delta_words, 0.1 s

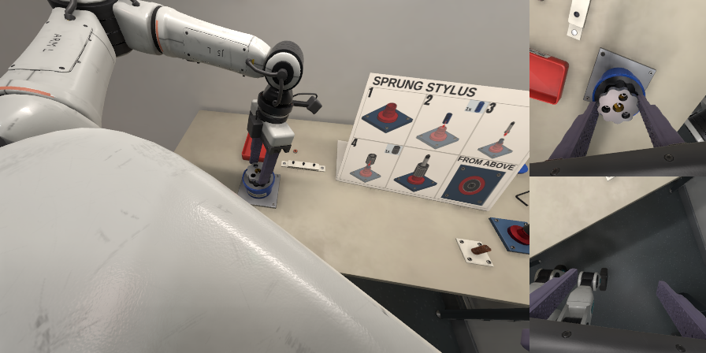R 389 311 -76, 0 100 0, 71 0 -70, 128. L -16 397 314, -19 98 -7, 36 0 -93, 64. Base. Head 40 54. Camera 489, 0 81 59, 100 0 0

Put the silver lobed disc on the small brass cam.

R right 0 tipaway 0 L left 1 near 2 tipaway 0 close 10 B500500500 E500500
